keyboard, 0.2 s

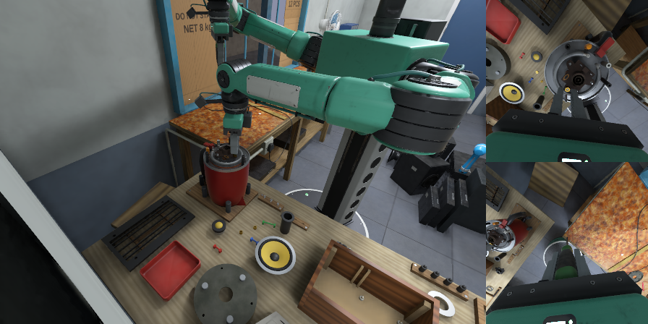R -78 200 876, 0 100 0, -22 0 97, 29. L -11 368 550, 1 100 0, 11 0 99, 15. Base. Camera 602, 2 61 79, 100 -4 0

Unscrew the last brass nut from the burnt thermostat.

R> x29 L> a1 f10
